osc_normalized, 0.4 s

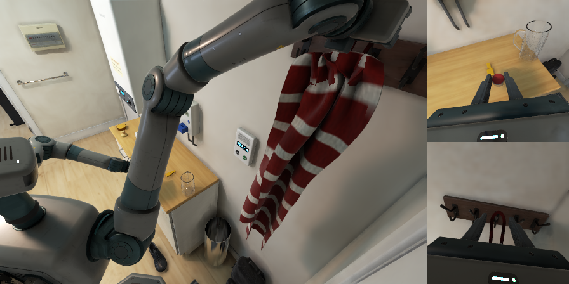R 317 -757 1019, 68 -68 -27, -70 -71 3, 64. L 654 -48 114, 43 -63 -65, -82 -57 0, 36. Camera -157 -482 1099, 77 6 -64, 10 -99 3

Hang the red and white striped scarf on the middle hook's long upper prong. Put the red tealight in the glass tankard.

[0.171, -0.158, -0.090, -0.003, -0.005, 0.000, 0.15, -0.001, 0.004, 0.001, 0.000, 0.000, 0.000, 0.55]
